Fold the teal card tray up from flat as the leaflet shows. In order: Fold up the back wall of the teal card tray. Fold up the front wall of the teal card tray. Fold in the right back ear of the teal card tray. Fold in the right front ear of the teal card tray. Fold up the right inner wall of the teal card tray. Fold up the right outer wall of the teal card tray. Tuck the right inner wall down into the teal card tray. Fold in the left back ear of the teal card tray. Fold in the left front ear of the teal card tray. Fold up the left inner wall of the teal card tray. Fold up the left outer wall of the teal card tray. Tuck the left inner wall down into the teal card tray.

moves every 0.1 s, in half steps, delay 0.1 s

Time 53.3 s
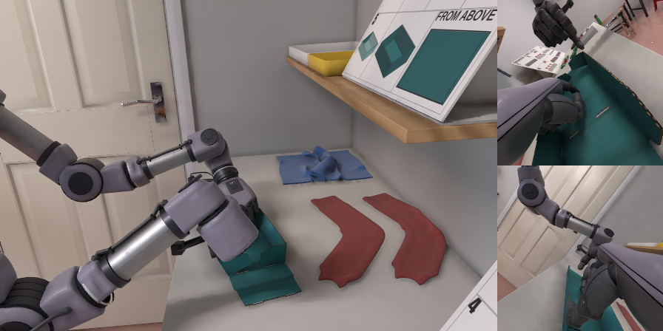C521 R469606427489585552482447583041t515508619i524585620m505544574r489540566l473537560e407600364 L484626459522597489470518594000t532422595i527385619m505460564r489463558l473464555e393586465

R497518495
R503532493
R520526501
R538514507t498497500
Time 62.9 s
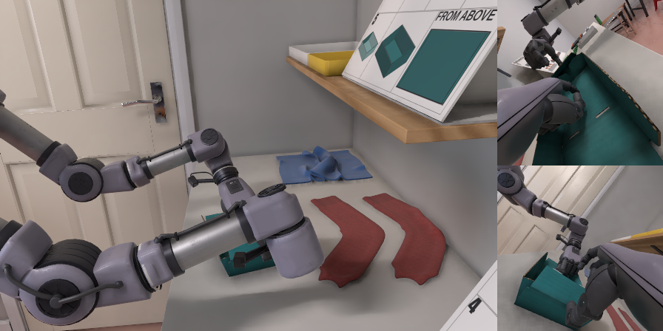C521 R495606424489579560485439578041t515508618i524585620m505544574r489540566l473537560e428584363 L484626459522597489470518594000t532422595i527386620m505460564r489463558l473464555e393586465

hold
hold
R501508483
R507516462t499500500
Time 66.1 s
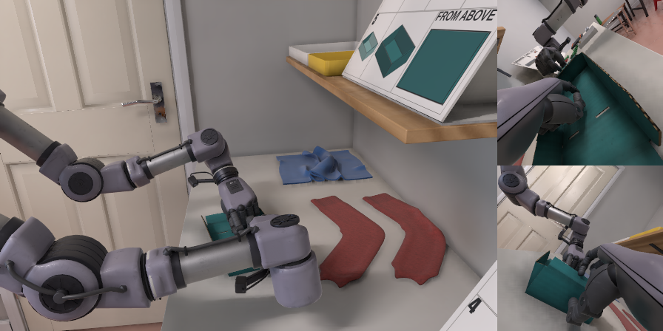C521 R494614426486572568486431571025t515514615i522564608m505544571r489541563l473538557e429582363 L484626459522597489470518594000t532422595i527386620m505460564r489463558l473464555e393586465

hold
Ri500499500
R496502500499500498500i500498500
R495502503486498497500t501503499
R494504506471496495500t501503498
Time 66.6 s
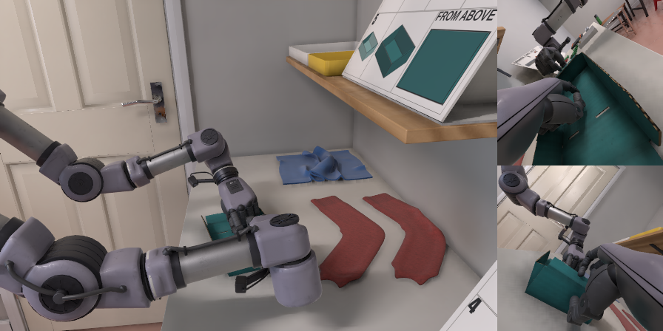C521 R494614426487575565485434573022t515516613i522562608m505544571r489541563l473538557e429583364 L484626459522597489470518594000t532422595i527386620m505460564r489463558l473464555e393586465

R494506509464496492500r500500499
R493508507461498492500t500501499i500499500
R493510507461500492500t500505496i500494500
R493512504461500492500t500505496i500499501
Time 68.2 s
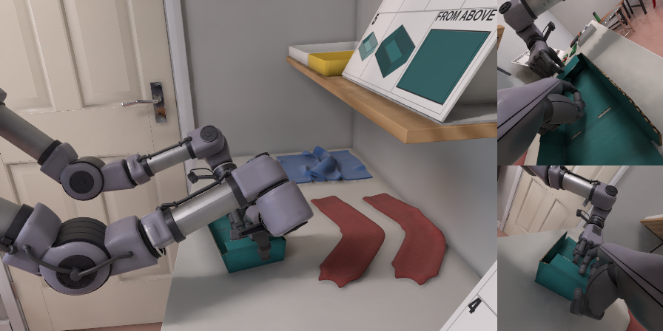C521 R494615427496598521478479595013t516528608i523567606m505544574r489540566l473537560e426582378 L484626463522597491470516594000t532422595i527388620m505460564r489463558l473464555e393586466

R494526490470500493500t500504500i500499504 Li498519506
R495528484475500495500
R497530481482502497500i500500505
R497530476t500502500i500500506
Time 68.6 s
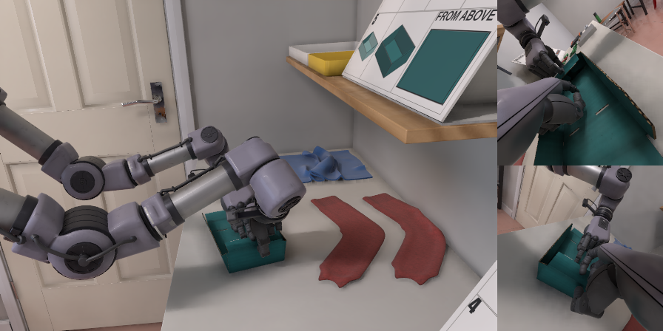C521 R494616427500600507478494597008t516531608i523564603m505544574r489540566l473537560e425581383 L484626464522597490469516594000t532422595i527384619m505460564r489463558l473464555e393586466

R495528474 Li498524507
R494528473t500502500
R491528475t500502500 Li497529509
Rt500502500 Li497530509
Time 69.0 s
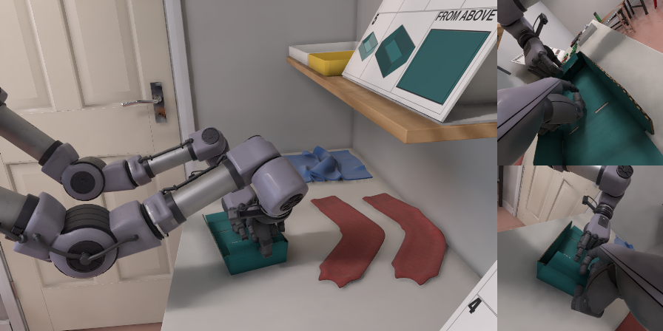C521 R496616425500600505479495598006t516533608i523563603m505544574r489540566l473537560e426581383 L485627462522597491469516594000t532422595i527382618m505460564r489463558l473464555e393586465

R486530483t500498500i500501506 Li497532509
R488534484 Li497534509
R486540483 Li497536509
R486544483 Li496537509
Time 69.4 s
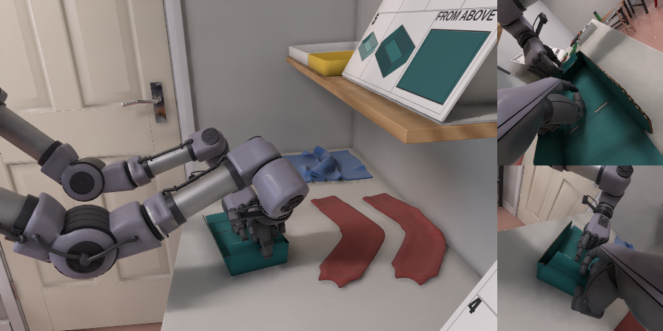C521 R496616425500600506479495598007t516531609i523563602m505544574r489540566l473537560e426581383 L485627462522597491469516594000t532422595i527382618m505460564r489463558l473464555e393586465

R486546483t500505498i500502506l500500499 Li496537509
R488550481t501512495i499497505m500500497r500500497l500500498
R487554480t502518492i499492503l500500497
R488556481t502516492i499490503m500500497r500500497
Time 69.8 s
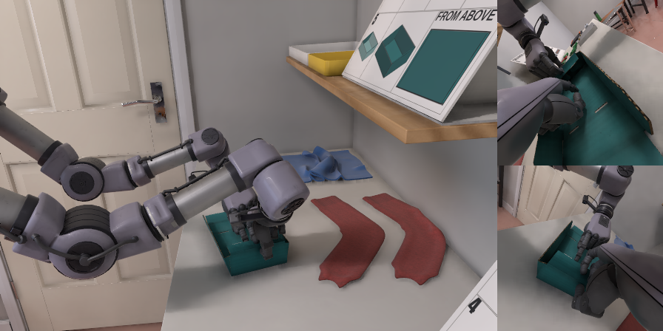C521 R496617425500600506478494597005t516534607i523564600m505544572r489540564l473537558e426581382 L485627462522597491469516594000t532422595i527382618m505460564r489463558l473464555e393586465

R488562481i499490504m500500497r500500497l500500498
R488566481493500500500m500500497r500500497l500500498 Li496537509
R488568481m500500497l500500498
R490504495498500501500t502515494m500500497r500500497l500500498 L490506495500500500500i496538509
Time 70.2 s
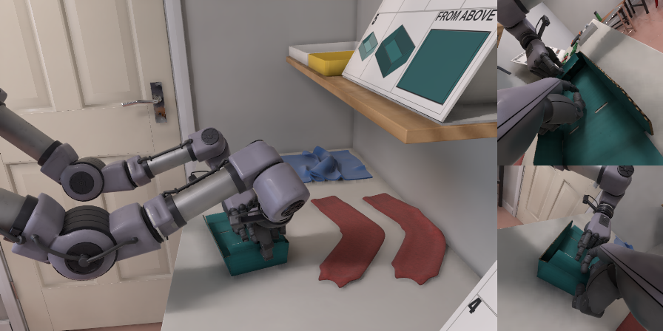C521 R496617425500600507478493597005t516535606i523566598m505544569r489540560l473537555e426581382 L485627462522597491469516594000t532422595i527383618m505460564r489463558l473464555e393586465

Li497535508
Rm500500497r500501497l500501498 Li497532505
Rt502511495i499492500m500500497l500501498 Li498521502
Rl500501498
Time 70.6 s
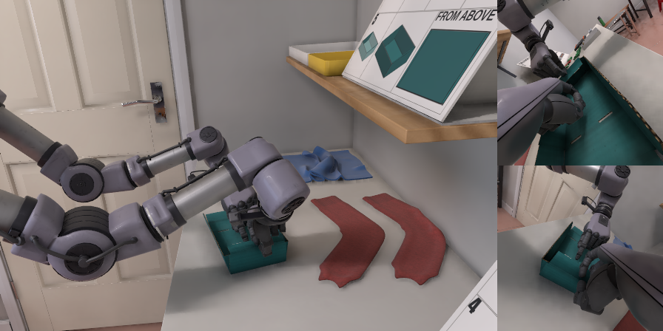C521 R496615424500600507479493598000t516541605i522559602m505544565r488541557l473538553e427581382 L485625460524596486469521593000t532422595i525400625m505460564r489463558l473464555e393587466

Rt502511495m500501498r500501499 Li498518501
R491518504498498501500t502508496i500496502m500501500r500501500 L490524506i499517501
R487518506496496500500t501501499i500499503m500499504r500500504l500499503 L489530509i499515502
R488520510493496500500t499490502i500505505m500500506r500500507l500498505 L488534510i499516502
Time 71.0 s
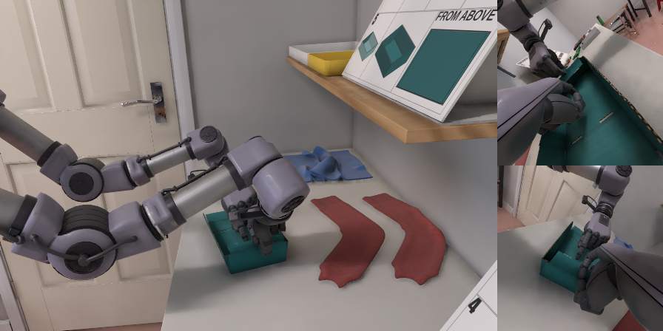C521 R496615424500600505478495597000t516541605i522555602m505544565r488542558l473538552e427580383 L485625460524596487469520593000t532422595i526399624m505460564r489463558l473464555e393586466

R487522513t500486504i501509506m500498508r500500507l500498506 L488536510i498518502
R488522510t499486504i501512508m500500506r500499505l500500505 Li499517503
R488522508t500491502i501513509m500500505r500499503 L489534505i499516503
R492518505t500498500i501511508r500499502 Li499516503
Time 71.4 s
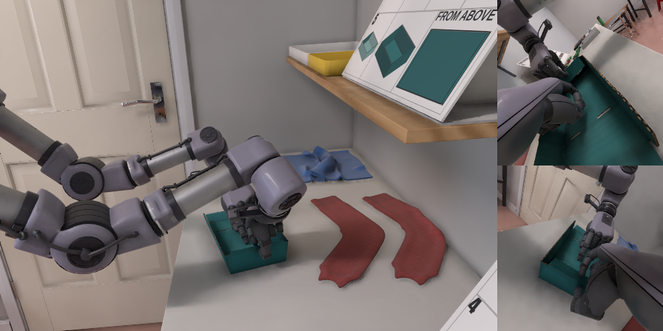C521 R494617427500600503477497597012t515526609i523565607m505543573r489540565l473537559e426580385 L485626462524596486469521593000t532422595i526394623m505460564r489463558l473464555e393587467

R494518502t500501499 Li499515503
R496518498
R495518496t500504499i499495498m500500499r500500499 Li499516504
R495518496t500505499i499491496m500500497r500500498l500500498
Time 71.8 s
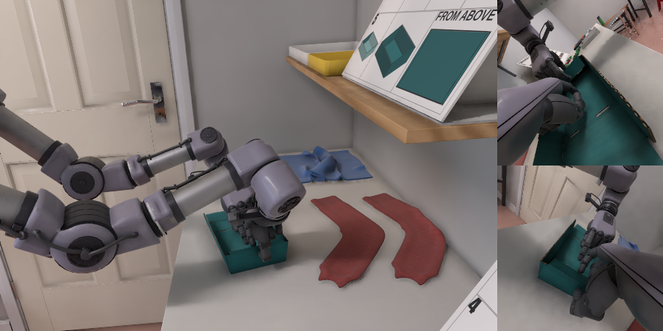C521 R494619427500600503477497597016t515526608i523572611m505544574r489540566l473537560e426580385 L485626462524596486469521593000t532422595i526392622m505460564r489463558l473464555e393587467

R494520494r500500497 Li499515504
R494518494t501505499m500500497l500500498 L491528497i499515504
Rl500501498 Li499515504
Li499515504
Li499514504
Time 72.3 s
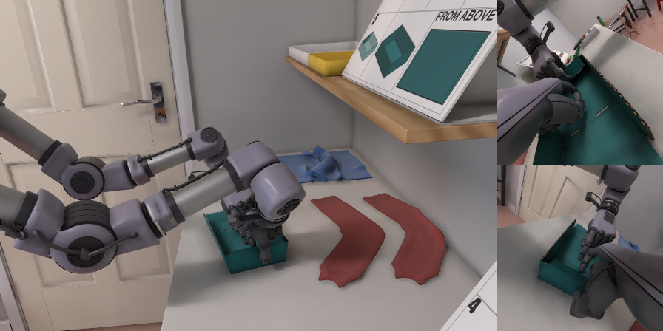C521 R494620428500600504477496597016t515525608i523570609m505544570r489540563l473538556e426580385 L485626462524596486469521593000t532422595i526391622m505460564r489463558l473464555e393587467

hold
L489516498509500506500
L488496500508502509500i499514504
L472470501505502511500
L450442496500502514500i499511503
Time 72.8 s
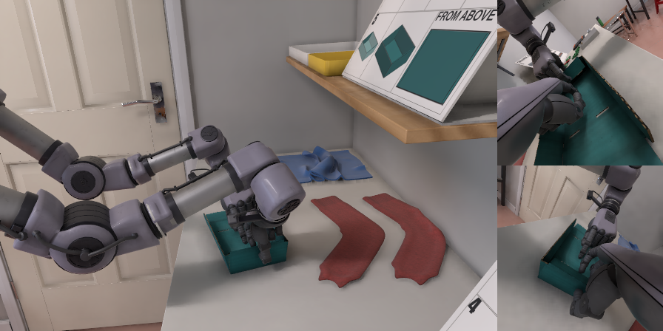C521 R494620428500600504477496597016t515526608i523571609m505544570r489540563l473538556e426580385 L482623463520597487469519593000t532422595i525402625m505460564r489463558l473464555e393586467

L429440486495500515500i501497499
L417458478495500515500i501491498
L428490480i501490497
L453508485i501490497
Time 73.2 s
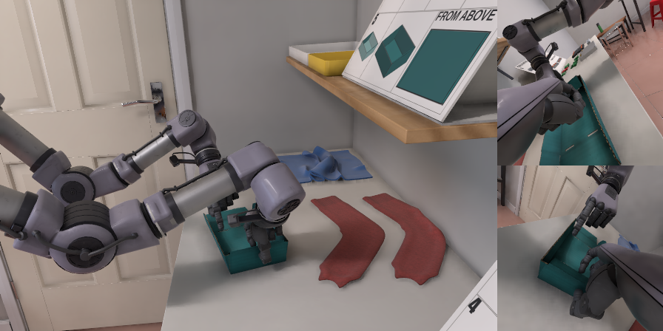C521 R494620428500600504477496597016t515526608i523571609m505544570r489540563l473538556e426580385 L468614460512598484468519593000t532422595i526397624m505460564r489463558l473464555e386593463

L478518492
L491518497i500496498
L494520499
L496522500
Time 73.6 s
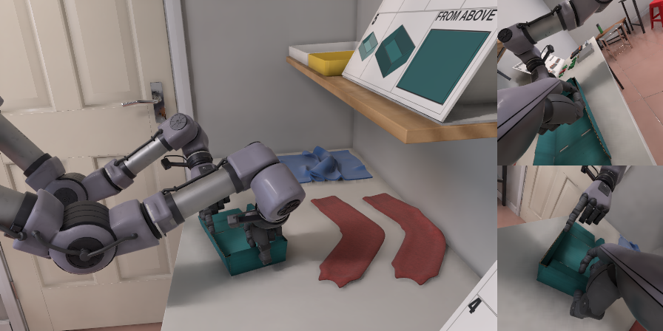C521 R494620427500600504477496597016t515525608i523569608m505544570r489540563l473538556e426580385 L466616459512598484467519592000t532422595i527388620m505460564r489463558l473464555e383594462

L493520500
L493514500i500501501
Li500501501
Li500502501
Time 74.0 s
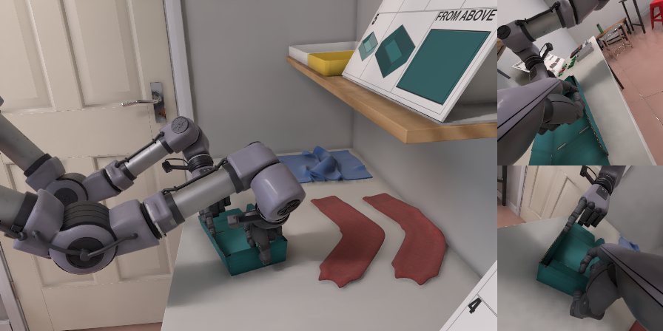C521 R494620427500600504477497597016t515525608i523569608m505544570r489540563l473538556e426580385 L466618460512598483467520592000t532422594i527387620m505460564r489463558l473464555e383595463

Li500504502
L493500497
L496488498t501500500i499505502
L496476498
L495470496i500503501
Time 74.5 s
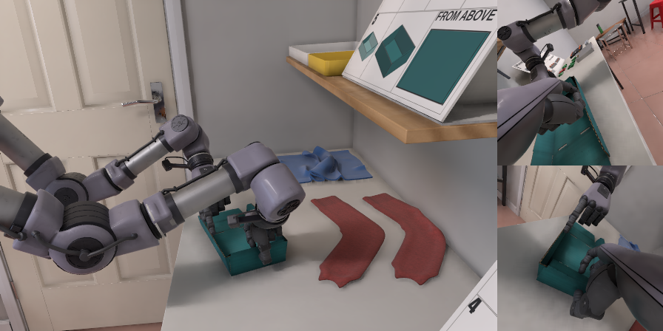C521 R494620427500600504477496597016t515525608i523569608m505544570r489540563l473538556e426580385 L466615460511598484467519593000t533422594i526391622m505460564r489463558l473464555e384594462

L494476494
L497488495i500499500
Lt499500500i500498499
hold
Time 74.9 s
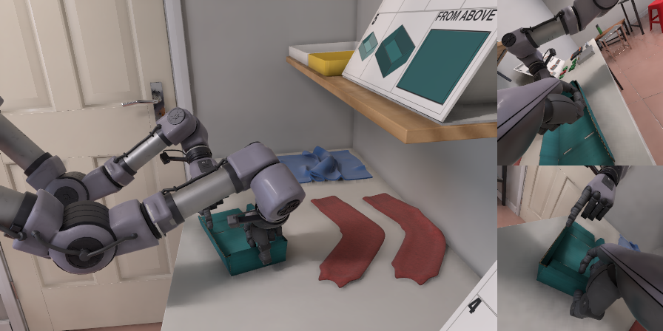C521 R494620427500600504477497597016t515525608i523569608m505544570r489540563l473538556e426580385 L465612459511598484468519593000t533422594i526391622m505460564r489463558l473464555e385593461

hold
hold
Rt503506499i499494499
L496502498
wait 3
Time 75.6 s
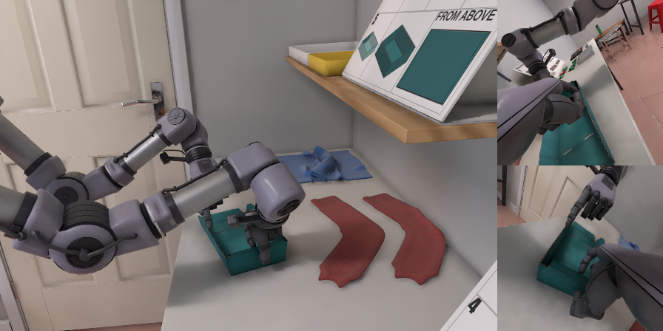C521 R494620427500600504477497597016t515525608i523570608m505544570r489540563l473538556e426580385 L465612459511598484468519593000t532422594i526390621m505460564r489463558l473464555e385593461

L487508499496490500500
L479512497492480498500
L482516497
L493518500497494499500
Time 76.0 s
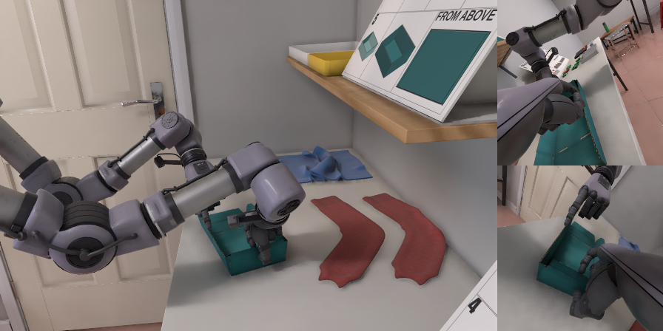C521 R494620427500600504477496597016t515525608i523569608m505544570r489540563l473538556e426580385 L462614458514597482460522589000t532422594i526390621m505460564r489463558l473464555e379597460

L500518500
L497516499
L496512500
hold
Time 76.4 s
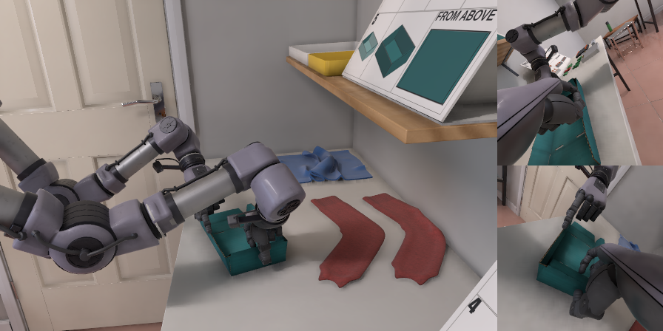C521 R494620427500600503477497597016t515525608i523569608m505544570r489540563l473538556e426580385 L463616458514597481460523589000t532422594i527388620m505460564r489463558l473464555e378597461

hold
hold
R494510494512494504500 L499508498i500504502
R495504492526490507500 L499512498
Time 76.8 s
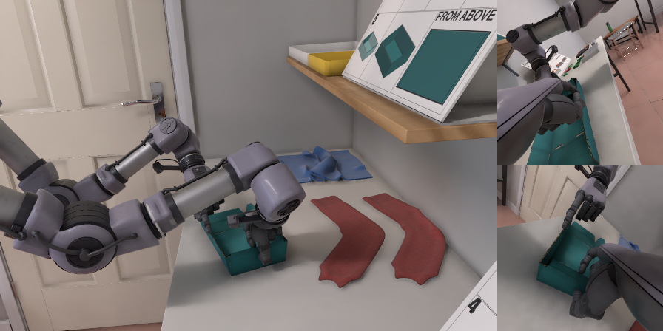C521 R494620427500600504476496597016t515525608i523569608m505544570r489540563l473538556e426580385 L463616459514597480460524588000t532422594i527387620m505460564r489463558l473464555e378598461

R494502490533492510500 Li499505503
R495498492534496512500 L499512498i499507503
R496498493533498510500t502507498r500500499
R497498495533500510500t502509498m500499499 L502512499i499506503
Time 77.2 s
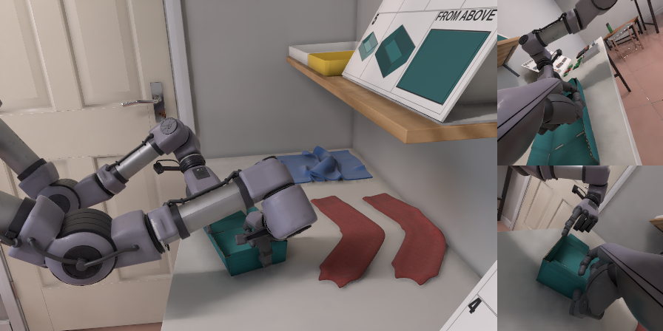C521 R494619427492596529473470592014t516525609i523565608m505545571r489540563l473538556e429580376 L463616458514597479460525588000t532422594i527387620m505460564r489463558l473464555e378598461

R497498495534500512500t502510497i499498500m500499498r500501498 L503512501i499507503
R498498497534500512500l500500499 L504512502
R497500499523500506500t503511496i500498500m500499498r500501498 L505512504
Rt502509496i500499500m500499498l500500498 L506514506
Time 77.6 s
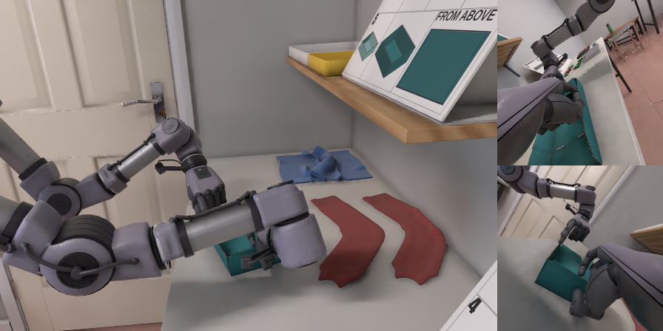C521 R494618426486587547475451584010t516528608i522563608m505544569r488541561l473538555e431579370 L464616459515597479460525588000t532422594i527386620m505460564r489463558l473464555e379597462

Rt502504498 L506512506i499508503
Rt501504499 L505512504i499509503
Rm500500499 L506502501i500502500
R500500500i500498500m500500498r500500499l500501499 L507498500i500497499
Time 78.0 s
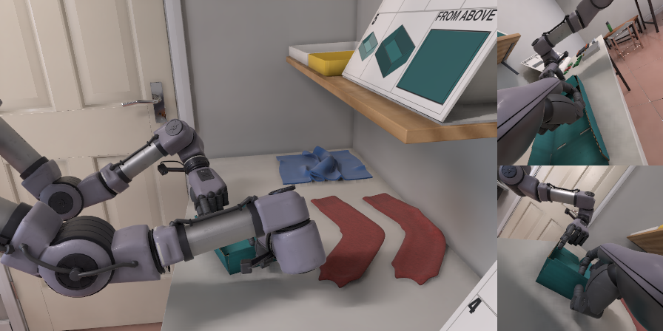C521 R493618427486587548475450583007t517532607i522564608m505544568r488541560l473538554e431579370 L465618460513597481460523589000t532422594i526394623m505460564r489463558l473464555e380596463

Ri500499500 Li500496498
Rm500500499 L500500500
Rt499500500m500500502r500500501l500499501
Rt499500501m500500503r500500502l500499502 Li500499500
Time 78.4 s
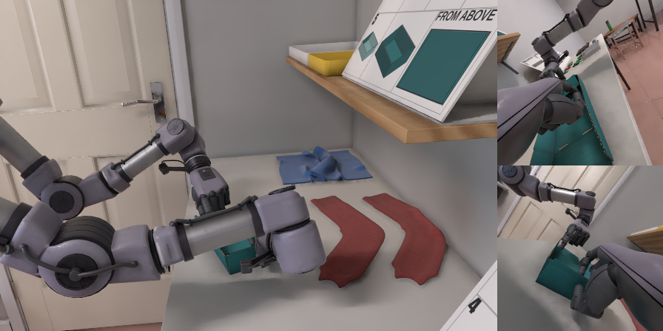C521 R493618427486587548475450583006t517532607i522563609m505544566r488541559l473539553e431579370 L466618459513597481460523589000t532422594i526391621m505460564r489463558l473464555e381596462

Rt499499501i500500501m500500503r500499503l500499503
Rm500500503
R502500499r500499502l500500502
Rt499497500i500501500m500500505r500499504l500499504 L501500502
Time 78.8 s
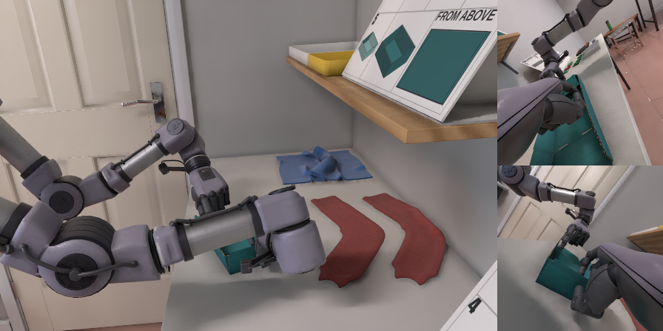C521 R493618427486587548475450583007t516531608i522564610m505544570r489540562l473538556e431579370 L466618460513597481460522589000t532422594i526390621m505460564r489463558l473464555e381596462

Rt499496500i500502500
R500500500m500500502r500500503 L500500500
Rm500500502
hold
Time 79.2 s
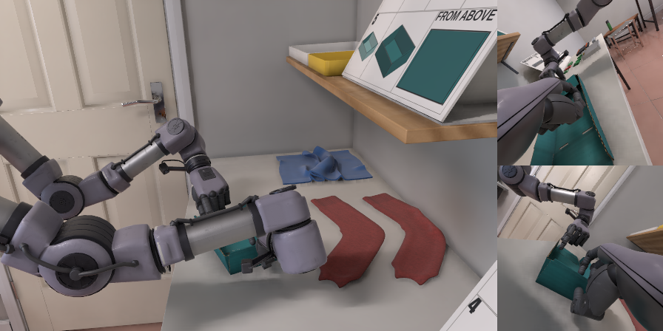C521 R494617427486587548475450583012t515528608i523566610m505544573r489540566l473537560e431578370 L466618460513597481460522589000t532422594i526390621m505460564r489463558l473464555e381596462

hold
hold
hold
R498496501 L502500499
R498490501i500499499m500500502 L503498498502500499500
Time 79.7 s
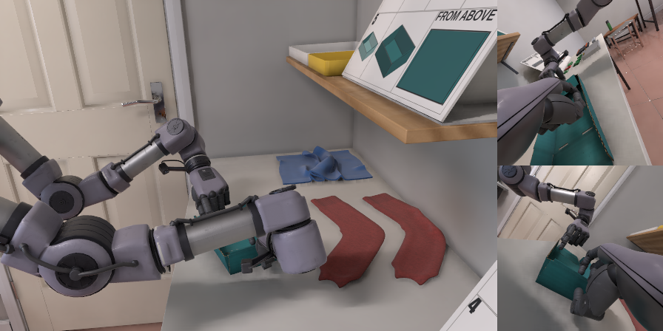C521 R494617427486587548475450583012t515528608i523566610m505544574r489540566l473537560e431579370 L466618460513597481460522589000t532422594i526390621m505460564r489463558l473464555e381596462

R500502500m500500501 L498500501500500500500
Ri500499500m500500499
Rm500500499
Ri500498500
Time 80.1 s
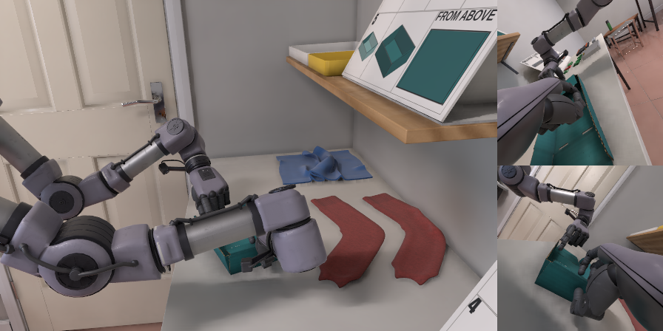C521 R494617427486587548475450583012t515527608i523566609m505544575r489540566l473537560e431578370 L466618460513597482460522589000t532422594i526390621m505460564r489463558l473464555e381596462

Ri500498500
Ri500498500
R501500497
R502496496500502500500 L501502497
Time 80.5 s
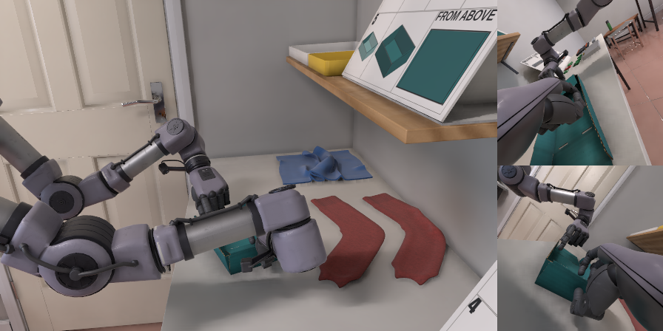C521 R494617427486587548475450583012t515527608i523566609m505544574r489540566l473537560e431578370 L466618460513597481460522589000t532422594i526390621m505460564r489463558l473464555e381596462

R502494496 L501502497501500497500
R501496497
hold
hold
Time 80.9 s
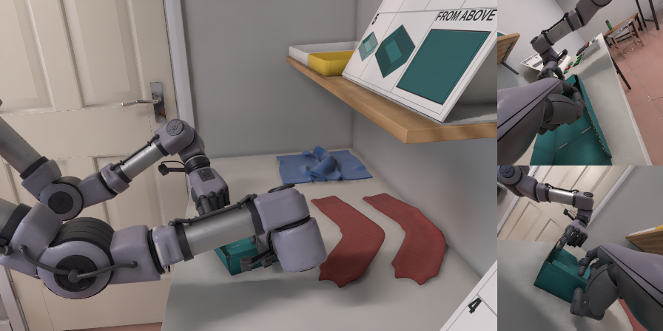C521 R494616426487587548476450583011t515527608i522564609m505544574r489540566l473537560e431579370 L466618459515597482460523589000t532422594i526390621m505460564r489463558l473464555e381596462

L503472505
Ri500501500 L509450506500502500500
L510452494498514497500
L505472475493528493500
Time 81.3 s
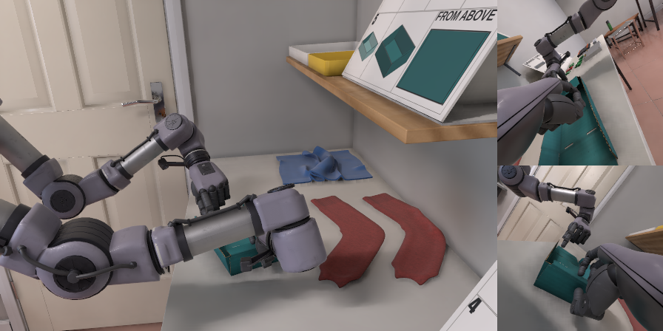C521 R494616426486587548476450583011t515527608i522565609m505544574r489540566l473537560e431579370 L467611460515597482461523589000t532422594i526390621m505460564r489463558l473464555e384594463

L504482466490536492500
Ri500500501 L506482468489536490500
L506480468491536489500
L503480467491536489500
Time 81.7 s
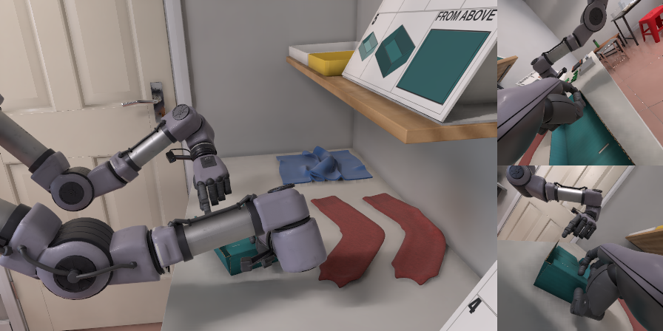C521 R494616426487587548476450583012t515527608i523565610m505544574r489540566l473537560e431579370 L468607453515595471486531594000t532422594i526390621m505460564r489463558l473464555e389590464

L504480466489536490500
L506482468490534492500
L504490481494520494500
hold
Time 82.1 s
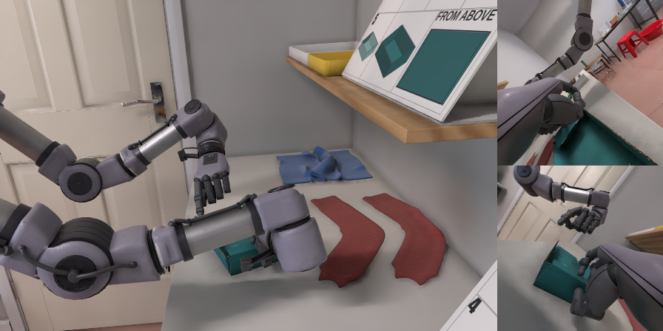C521 R494616426487587548476450583012t515527608i523565610m505544574r489540566l473537560e431579370 L469603446513592462512537592000t532422594i526390621m505460564r489463558l473464555e395585464

Ri500500499 L499500498500502500500
hold
hold
hold
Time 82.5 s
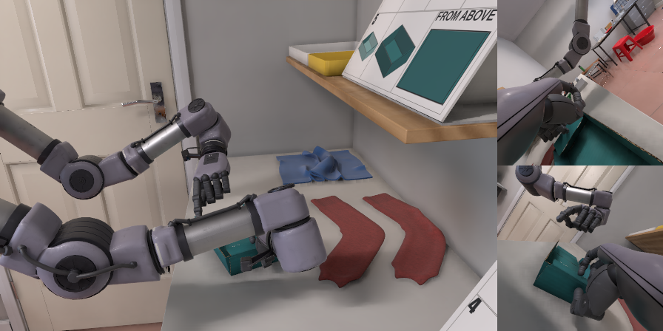C521 R494616426486587548476450583012t515527608i523566610m505544574r489540566l473537560e431579370 L469603446513591462514537592000t532422594i526390621m505460564r489463558l473464555e395584464

Ri500499500
Lt500502502
Lt499515515i500501501m500500502r500500501
Lt494547531i500503502m500499505r500499503l500500501
Lt488573529i500505503m500500506r500499504l500499503
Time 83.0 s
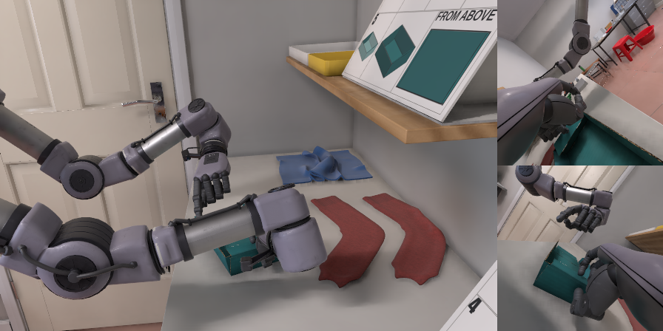C521 R494616426486587548476450583012t515527608i523565610m505544574r489540566l473537560e431579370 L469603446513591462513537592000t531436610i526391622m505460566r489462559l473464555e395584464

Lt486568516m500498507r500499505l500499504
Lt488548500m500497506r500499505l500499504
Lt493525495r500498504
hold
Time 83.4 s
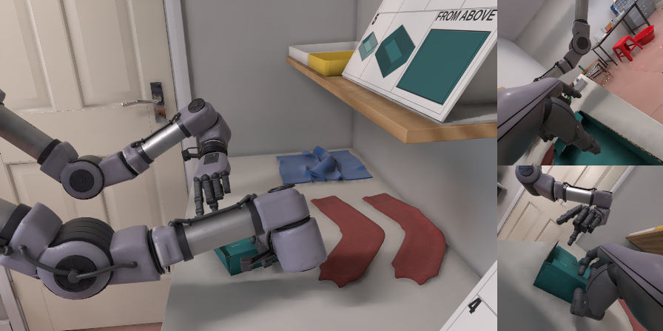C521 R494616426486587548476450583012t515527608i523565610m505544574r489540566l473537560e431579370 L469603446513591462513537592062t517504626i526395624m505457573r489461565l473463559e395584464

Ri500499500 Lr500499501
L500506500497502499500t499495501i499503501
L499514503493504500500t499490501i499507501
L499520503491506501500t500487501i499510501
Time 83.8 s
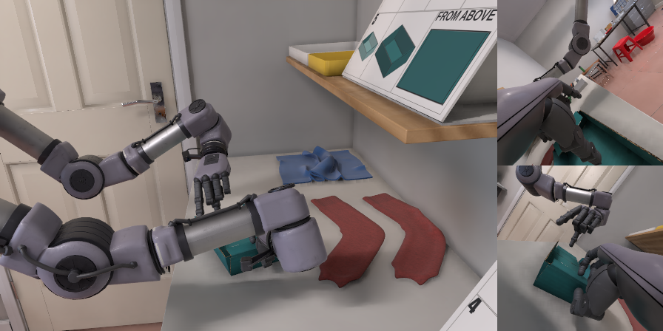C521 R494616426486587548476450583012t515527608i523565610m505544574r489540566l473537560e431579370 L469604446513590459515539591064t515506624i526398626m505456574r489460566l473463560e395584465

L498524504491506501500t500488497i499510500
L499526503493506500500t500490494i499510498
L499526503494504502500t500496497i499510494
L500528500496502500500t500498496i500505497
